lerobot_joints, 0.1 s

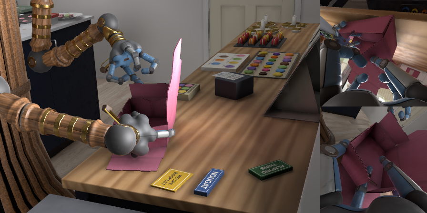R joints 44 33 -57 61 97 -96 -12, 634 -130 840, -23 92 -33, 97 25 0, 170, tips 0 -96 180, 32 6 190, 1 93 181, -20 1 187. L joints 5 -16 -15 136 17 -75 -37, 547 52 944, 63 -43 -65, -40 53 -75, 15, tips 0 0 178, 35 0 132, 0 -35 132, -34 0 132. Torso joints 417. Base. Camera 1238 -1340 1411, -38 86 -34, 92 39 -5
{"right_j1.pos": 43.8, "right_j2.pos": 33.2, "right_j3.pos": -57.2, "right_j4.pos": 60.8, "right_j5.pos": 97.1, "right_j6.pos": -96.5, "right_j7.pos": -11.7, "right_grip.pos": 87, "right_thumb_x.pos": 0.0, "right_thumb_y.pos": -96.5, "right_thumb_z.pos": 179.8, "right_index_x.pos": 31.7, "right_index_y.pos": 5.7, "right_index_z.pos": 190.0, "right_middle_x.pos": 0.6, "right_middle_y.pos": 93.0, "right_middle_z.pos": 181.2, "right_ring_x.pos": -19.6, "right_ring_y.pos": 1.3, "right_ring_z.pos": 186.6, "left_j1.pos": 5.3, "left_j2.pos": -16.5, "left_j3.pos": -15.0, "left_j4.pos": 136.3, "left_j5.pos": 16.9, "left_j6.pos": -75.0, "left_j7.pos": -37.2, "left_grip.pos": 8, "left_thumb_x.pos": 0.0, "left_thumb_y.pos": 0.0, "left_thumb_z.pos": 178.4, "left_index_x.pos": 34.7, "left_index_y.pos": -0.2, "left_index_z.pos": 131.8, "left_middle_x.pos": 0.3, "left_middle_y.pos": -34.7, "left_middle_z.pos": 131.9, "left_ring_x.pos": -34.3, "left_ring_y.pos": 0.1, "left_ring_z.pos": 131.8, "t1.pos": 416.9, "forward.pos": 0.0, "left.pos": 0.0, "turn_left.pos": 0.0}

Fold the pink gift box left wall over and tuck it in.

{"right_j1.pos": 42.6, "right_j2.pos": 33.4, "right_j3.pos": -56.7, "right_j4.pos": 57.9, "right_j5.pos": 98.7, "right_j6.pos": -97.1, "right_j7.pos": -13.4, "right_grip.pos": 80, "right_thumb_x.pos": 0.0, "right_thumb_y.pos": -94.9, "right_thumb_z.pos": 180.2, "right_index_x.pos": 31.6, "right_index_y.pos": 5.8, "right_index_z.pos": 189.9, "right_middle_x.pos": 0.0, "right_middle_y.pos": 85.2, "right_middle_z.pos": 182.5, "right_ring_x.pos": -34.4, "right_ring_y.pos": 2.2, "right_ring_z.pos": 190.5, "left_j1.pos": 5.3, "left_j2.pos": -16.2, "left_j3.pos": -15.1, "left_j4.pos": 136.2, "left_j5.pos": 16.9, "left_j6.pos": -75.1, "left_j7.pos": -37.1, "left_grip.pos": 7, "left_thumb_x.pos": 0.0, "left_thumb_y.pos": -0.1, "left_thumb_z.pos": 178.4, "left_index_x.pos": 34.0, "left_index_y.pos": 0.2, "left_index_z.pos": 132.1, "left_middle_x.pos": 0.2, "left_middle_y.pos": -34.8, "left_middle_z.pos": 132.4, "left_ring_x.pos": -34.4, "left_ring_y.pos": 0.1, "left_ring_z.pos": 131.8, "t1.pos": 416.2, "forward.pos": -0.1, "left.pos": 0.0, "turn_left.pos": 0.0}
